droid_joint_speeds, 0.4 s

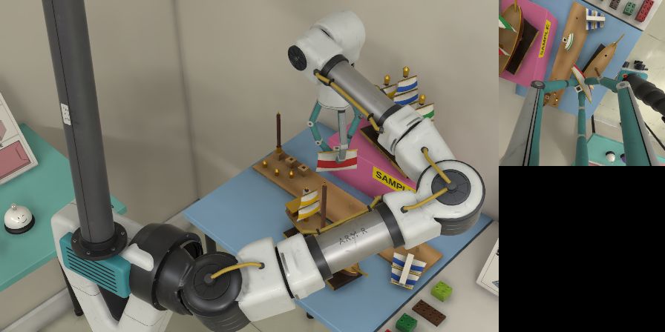R joints 118 47 -83 115 111 -104 -87, 527 -173 270, 5 -1 -100, -93 36 -5, 13, tips 0 -13 199, 11 6 199, -12 7 199. Torso joints 280. Base. Camera -501 -653 1230, 62 43 -66, 53 -84 -4

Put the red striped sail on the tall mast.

[0.22, 0.13, 0.00, 0.23, 0.25, 0.00, -0.81, 1.00, 0.000, 0.000, 0.000, 0.000, 0.000, 0.000, 0.000, 0.000, 0.000, -0.002, 0.000, 0.000, 0.000]
